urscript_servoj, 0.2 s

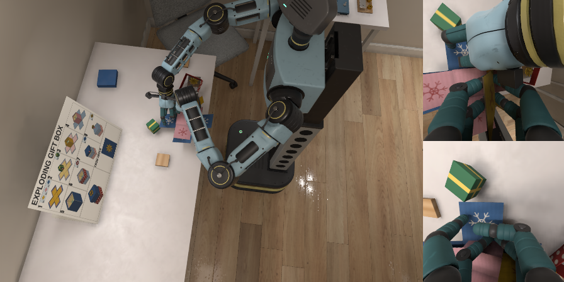R joints 79 -7 -106 49 105 -63 141, 497 104 851, -8 25 -97, 0 -97 -25, 15, tips 19 -49 131, 19 -18 102, -19 8 130, -19 -7 130. L joints 49 45 -60 117 -113 80 -29, 436 88 930, 14 -33 -93, -4 -94 33, 0, tips 19 5 128, 19 -6 129, -19 -5 131, -19 6 129. Torso joints 729. Base. Camera 270 706 2118, 2 -37 -93, -99 -12 2
servoj([1.3854, -0.1137, -1.8574, 0.8620, 1.8281, -1.0936, 2.4669]) # right
rq_move(221) # right
set_thumb([0.019, -0.049, 0.131]) # right
set_index([0.019, -0.018, 0.102]) # right
set_middle([-0.019, 0.008, 0.130]) # right
set_ring([-0.019, -0.007, 0.130]) # right
servoj([0.8552, 0.7937, -1.0426, 2.0473, -1.9799, 1.3920, -0.5097]) # left
rq_move(255) # left
set_thumb([0.019, 0.005, 0.128]) # left
set_index([0.019, -0.006, 0.129]) # left
set_middle([-0.019, -0.005, 0.131]) # left
set_ring([-0.019, 0.006, 0.129]) # left
set_torso([0.729])
set_base([0.000, 0.000, 0.0000])

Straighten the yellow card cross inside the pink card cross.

servoj([1.3695, -0.1287, -1.8604, 0.8371, 1.8227, -1.0840, 2.4595]) # right
set_middle([-0.019, 0.006, 0.132]) # right
set_ring([-0.019, -0.008, 0.130]) # right
servoj([0.8529, 0.7945, -1.0427, 2.0442, -1.9794, 1.3867, -0.5146]) # left
set_thumb([0.019, -0.012, 0.118]) # left
set_index([0.020, 0.024, 0.108]) # left
set_middle([-0.018, 0.027, 0.108]) # left
set_ring([-0.019, -0.032, 0.093]) # left
set_base([0.000, 0.000, -0.0001])
